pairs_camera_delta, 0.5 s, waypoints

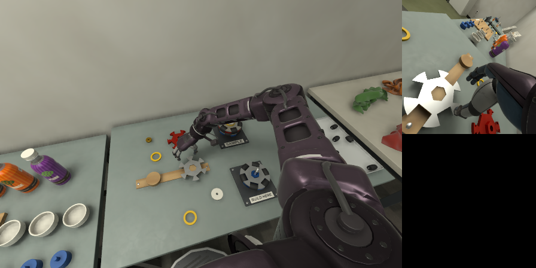R -59 88 717, -1 63 78, -94 26 -22, 58, tips 13 4 105, 20 75 105, 5 74 105, -8 34 56, -18 33 50. Base. Head -31 50. Camera 690, 0 -64 -77

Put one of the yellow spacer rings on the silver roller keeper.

position x=-141 y=-4 z=+49 rotation rx=-0.9 ry=+18.2 rz=+21.6 grip=+1 thumb thumb_x=+0 thumb_y=+0 thumb_z=+0 index index_x=+0 index_y=+0 index_z=+0 middle middle_x=+0 middle_y=+0 middle_z=+0 ring ring_x=+0 ring_y=+0 ring_z=+0 little little_x=+0 little_y=+0 little_z=+0 | base forward=+0 left=+0 turn_left=+0.0
